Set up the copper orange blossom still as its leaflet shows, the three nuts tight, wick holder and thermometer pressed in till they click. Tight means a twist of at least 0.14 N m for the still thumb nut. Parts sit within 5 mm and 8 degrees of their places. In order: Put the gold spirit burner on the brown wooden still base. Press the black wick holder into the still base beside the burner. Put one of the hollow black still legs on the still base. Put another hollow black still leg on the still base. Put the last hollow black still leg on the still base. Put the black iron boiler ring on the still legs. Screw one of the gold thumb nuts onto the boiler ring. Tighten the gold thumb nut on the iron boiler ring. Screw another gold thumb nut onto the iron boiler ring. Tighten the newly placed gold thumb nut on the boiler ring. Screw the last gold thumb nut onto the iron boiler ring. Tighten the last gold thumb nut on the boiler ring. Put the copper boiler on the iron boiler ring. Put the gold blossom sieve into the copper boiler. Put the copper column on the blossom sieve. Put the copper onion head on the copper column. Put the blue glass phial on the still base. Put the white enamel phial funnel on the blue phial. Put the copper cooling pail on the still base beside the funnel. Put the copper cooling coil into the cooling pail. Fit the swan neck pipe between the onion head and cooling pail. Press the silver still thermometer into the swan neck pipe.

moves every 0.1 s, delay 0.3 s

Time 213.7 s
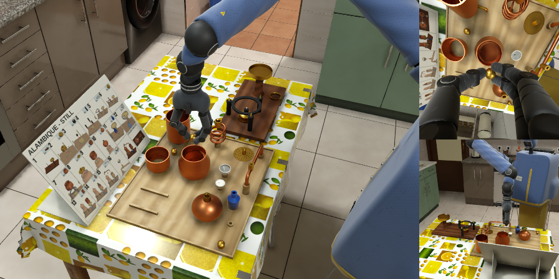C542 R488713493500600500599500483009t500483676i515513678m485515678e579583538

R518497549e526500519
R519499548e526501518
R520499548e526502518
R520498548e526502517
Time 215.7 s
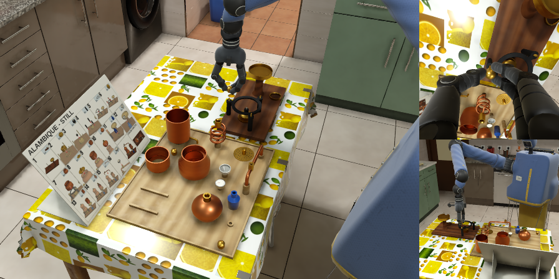C542 R521725574500600500599500483009t500483676i515513678m485515678e623598573

hold
hold
hold
hold
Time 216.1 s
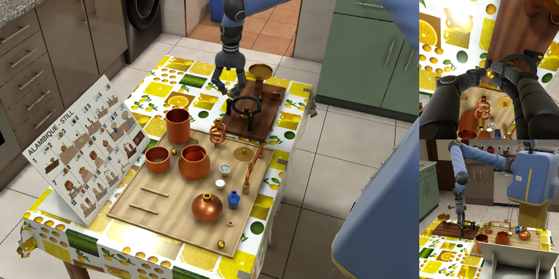C542 R521728574500600500599500483009t500483676i515513678m485515678e622600574

R500498498
hold
R499498498
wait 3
R500500498
R500501498
R500501498
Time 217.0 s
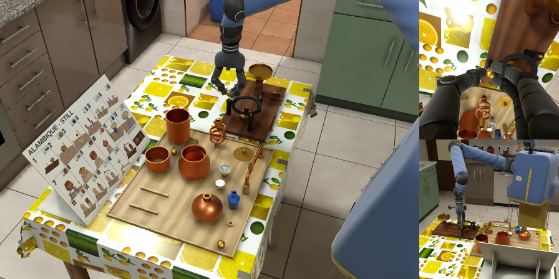C542 R520728574500600500599500483009t500483676i515513678m485515678e622600574

R500501497
R500502497
R500501497
hold
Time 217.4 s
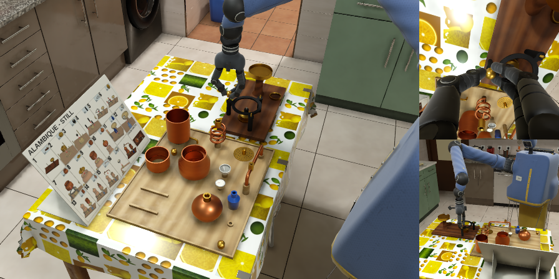C542 R520729573500600500599500483009t500483676i515513678m485515678e622601574

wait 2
R501499499
R501500499
R501501498
R501501498
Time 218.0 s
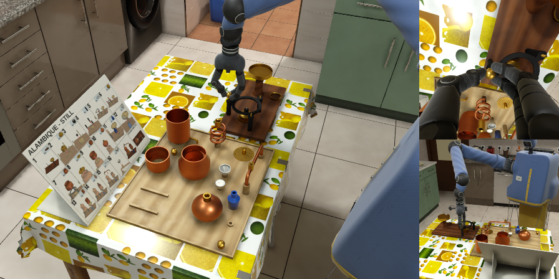C542 R520730573500600500599500483009t500483676i515513678m485515678e622601574

R501501499
R500501499
hold
hold
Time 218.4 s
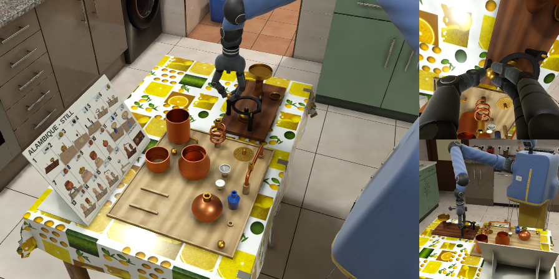C542 R521731573500600500599500483009t500483676i515513678m485515678e622602575

hold
R500499498
R500500498
R500501499
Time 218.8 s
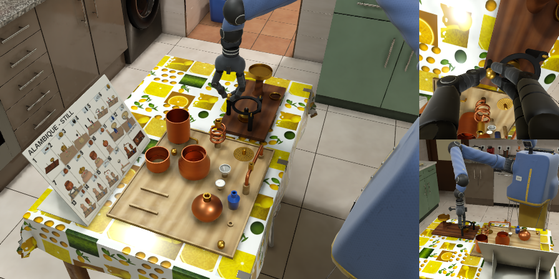C542 R521732573500600500599500483009t500483676i515513678m485515678e622602575

hold
hold
hold
R500499499
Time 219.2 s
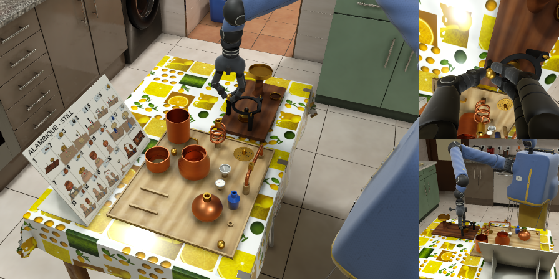C542 R521732573500600500599500483009t500483676i515513678m485515678e622603575

R500500499
hold
R500500498
R500499498
hold
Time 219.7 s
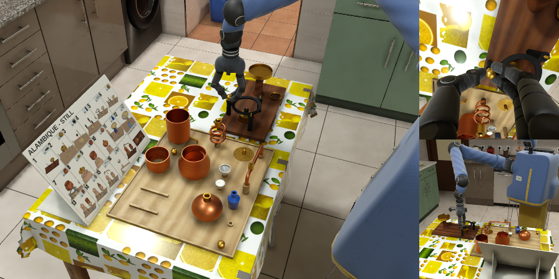C542 R520733573500600500599500483009t500483676i515513678m485515678e622603575

hold
R500500498
hold
R500500498
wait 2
R500500498500505500500
R500500498500511500500
R500500498500516500500e500506502
R500500498500522500500e500508503
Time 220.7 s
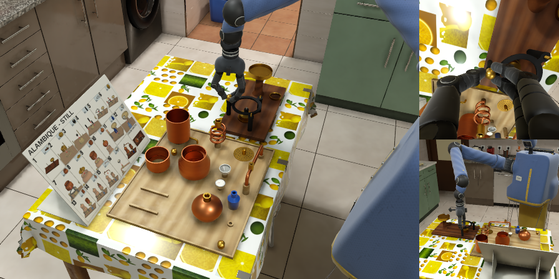C542 R520733573500600500599500483009t500483676i515513677m485515678e621603575

R500500498500528500500e502511505
R500500499500532500500e503513506
R501500499500535500500e503514506
R501500498500535500500e503514506
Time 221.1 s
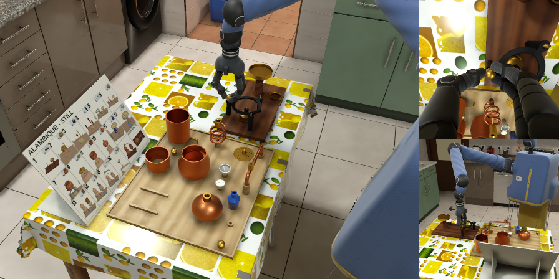C542 R521733573500600500592500460008t500483676i515513677m485515678e622605576

R501499498500535500500e502513505
R500500498500535500500e502513505
R500500498500535500500e501514505
R501499497500536500500e502513504
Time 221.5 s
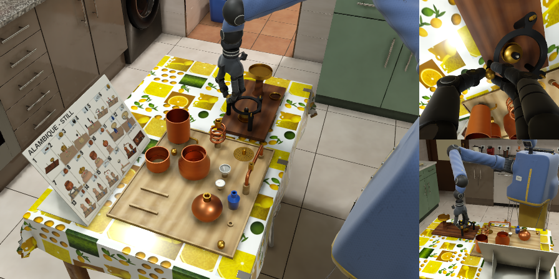C542 R521733573500600500560500420008t500482676i515512677m485515677e623609578

R501500497500535500500e502513504
R501500497500535500500e500510503
R500500497500535500500e497498499
R500500497500535500500e497498499
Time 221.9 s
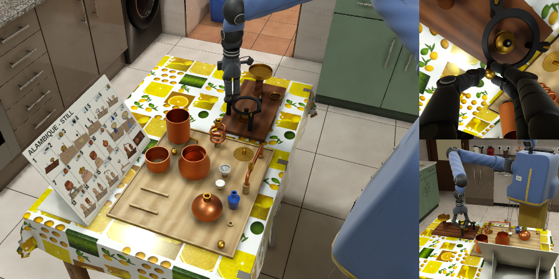C542 R521733573500600499511499401008t500482676i515512677m485514677e625614580

R501500497500535500500e499507502
R501500497500536500500e500509502
R501500497500535500500e498498498
R500499497500535500500e497498498
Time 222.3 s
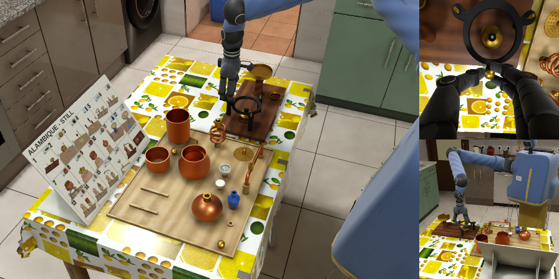C542 R521733573500600500459500409008t500482676i515511677m485514677e625614580

R500500496500535500500e498507502
R500500497500535500500e500512504
R500500497500535500500e498503500
R500500496500536500500e496496498
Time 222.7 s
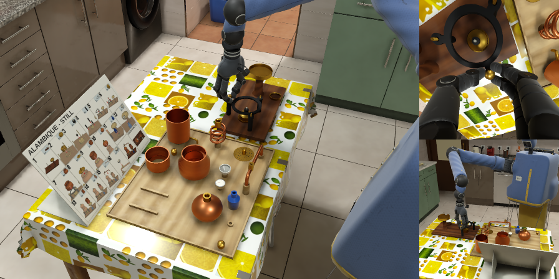C542 R522733572500600500418500443008t500482676i515511677m485514677e625613580

R500500496500535500500e497502500
R500500496500535500500e499510502
R500500497500535500500e498504500
R499500497500534500500e496496498
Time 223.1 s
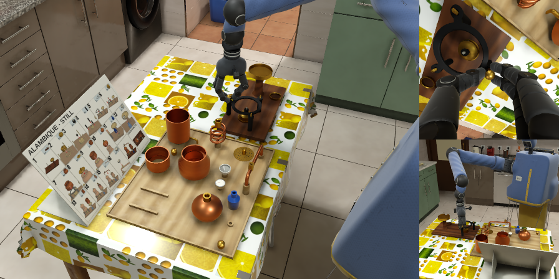C542 R522733572500600500400500493008t500482676i515511677m485515677e625614580

R499500496500529500500e497500499
R499499497500524500500e499507502
R499499497499519500500e499508502
R499500497499514500500
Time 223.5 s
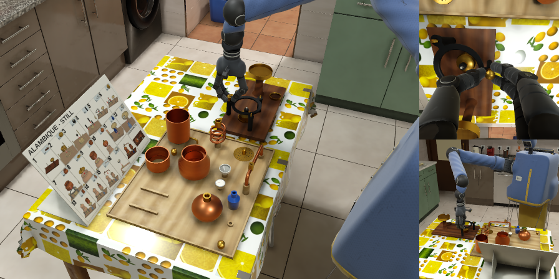C542 R521734572500600501411500545008t500483676i515512677m485515678e624613580

R499499497500507500500
hold
hold
Rt500505499i500497499m500495499
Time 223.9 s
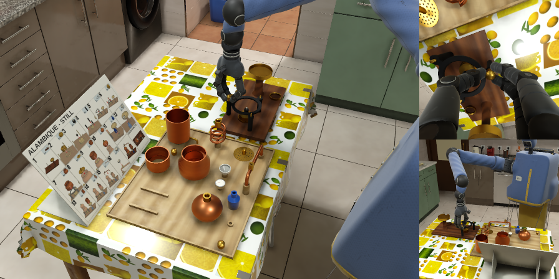C542 R521734572500600500428500569008t500483676i515512677m485516678e625615580

Rt500499500i500499500m500499500
Rt500499500i500501500m500501500
R500500498t500497500i500503500m500502500
R500500498t500497500i500504500m500504500
Rt500494500i500510500m500506500
Rt500493500i500509500m500506499
Rt500493501m500504500
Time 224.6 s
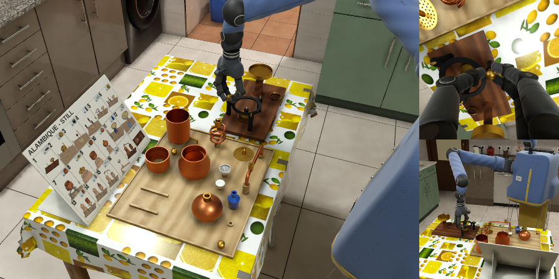C542 R521734571500600500429500570012t500481676i515514677m485518678e624615580

Rt500495501m500501500
Rt500496501
R500499499500497500500
R500499499500491500500
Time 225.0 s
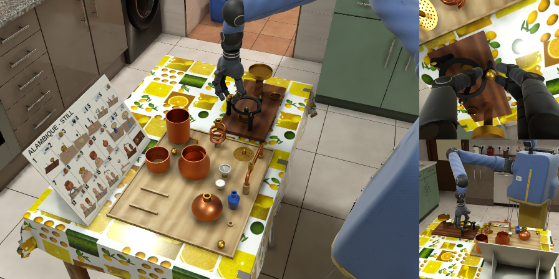C542 R521734571500600500429500570026t500475676i515523678m485524678e624615580

R500499499500483500500
R501499499501475500500
R501498500501468500500t500503500e498491497
R501498500500461500500e498489496
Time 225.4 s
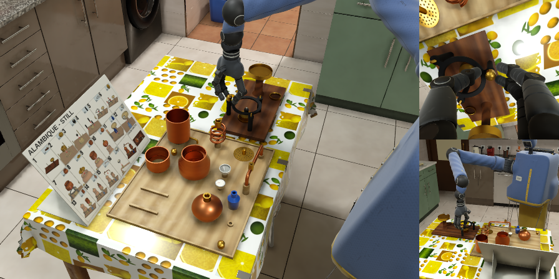C542 R521734571500600500424500565030t500472677i515524678m485524678e624615580

R500498499500457500500e498490496
R501498500500456500500e497490496
R500498500500454500500e496489495
R499499501500455500500e495489494
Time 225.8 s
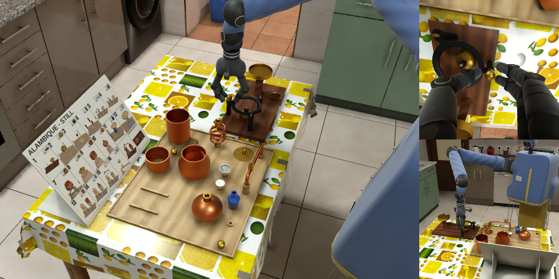C542 R521734572500600500405500530029t500472677i515524678m485524678e624611579

R499499500500455500500e495490494
R499498500500455501500e495489494
R499499499500455500500e494489494
R499498499500455500500e493489493
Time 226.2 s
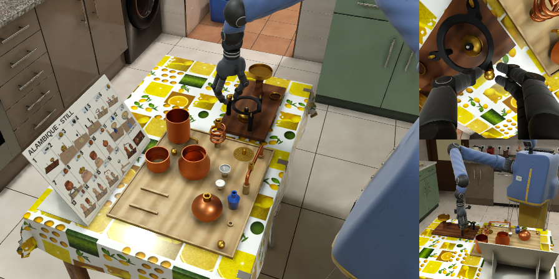C542 R522734572500600500407500462028t500474677i515524678m485524678e622605576

R499498499500455500500e493488492
R500498499500456500500e493489492
R499498499500455501500e493488491
R499498499500454501500
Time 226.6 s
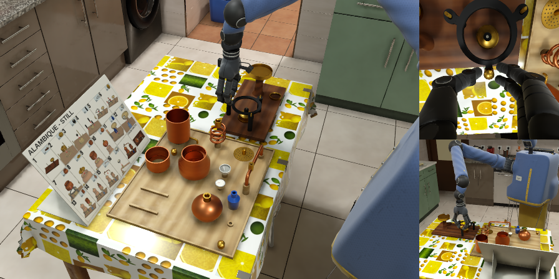C542 R521734573500600500462500408027t500474677i515524678m485524678e620599573

R500498499501455500500
R499498499501456500500e490488489
R500498498500456500500e489487489
R500498498500455500500e490487489
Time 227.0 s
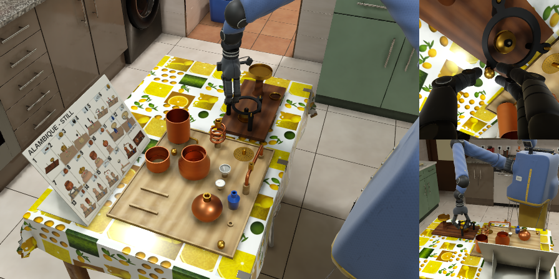C542 R521734573500600499530499405027t500474677i515524678m485524678e617592568

R500498498500455500500e490488488
R500499498500455500500e490489488
R500498497500455500500e492492491
R500498498500455500500e496498496
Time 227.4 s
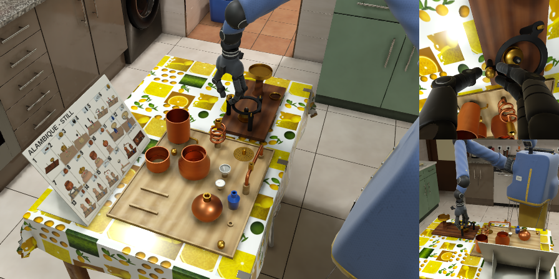C542 R520733573500600500579500438027t500474677i515524678m485524678e613585563

R500498498500458501500e501506504
R500499498500465501500e507515514
R500499499500472500500e508520517
R500499499500480500500e506518514
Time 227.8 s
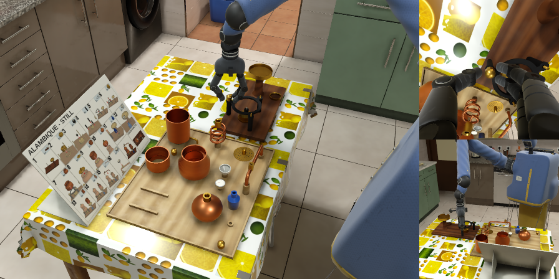C542 R520733572501600500599499512027t500474677i515524678m485524678e610581558

R500499498500487500500e503513508
Re500507504
hold
R500498498
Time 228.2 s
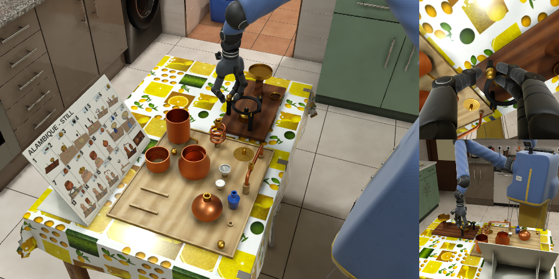C542 R520734572500600500584500554027t500474677i515524678m485524678e614586564

hold
hold
Rt500504500i500497500m500496500
Rt500505500i500496500m500495500
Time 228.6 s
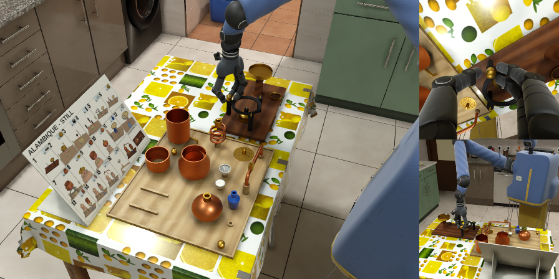C542 R520733572500600500582500558027t500474677i515524678m485524678e615587565

Rt500505500m500495500
Rt500505500i500496501m500495500
Rt500505500i500496501m500495500
Rt500505500i500495500m500495500
Rt500501500i500498500m500495500
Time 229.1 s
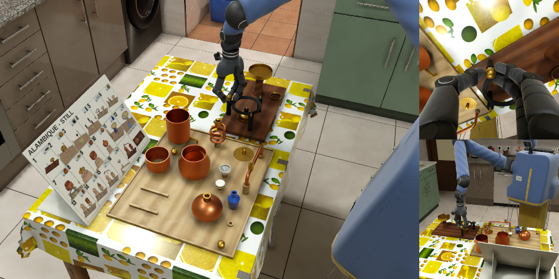C542 R520733572500600500582500558018t500479677i515520678m485519678e615587565

Rt500502499i500498499m500499499
Rt500505498i500496498m500498499
Rt500508497i500494498m500496498
R500498499500501500500t500509497i500493498m500495498
R500498499500505500500e503513508
R500499499500510500500m500495498e507522515
R500499500500516500500e510529519
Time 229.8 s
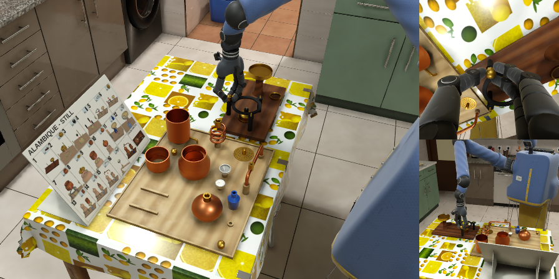C542 R520734572500600500582500558011t500483677i515517678m485515678e615587565

R500498500501522500500e511536522
R500498500501528500500e510535519
R500498500500533500500
R501498499500535499500
